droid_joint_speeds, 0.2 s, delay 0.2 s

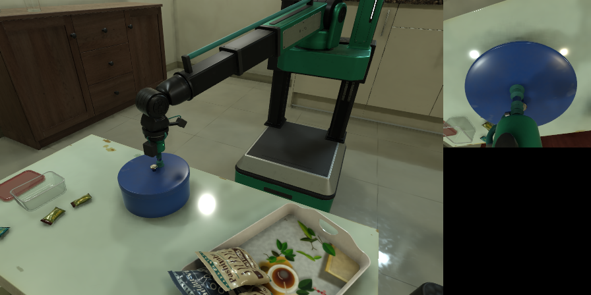R joints 19 78 159 162 0 -78 -19, 791 -251 91, 0 0 -100, 0 100 0, 40. Torso joints 377. Camera 1283 194 548, -76 -38 -52, -46 89 2

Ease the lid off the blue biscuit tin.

[0.01, 0.03, -0.012, -0.012, 0.00, -0.03, -0.01, 0.00, 0.000]
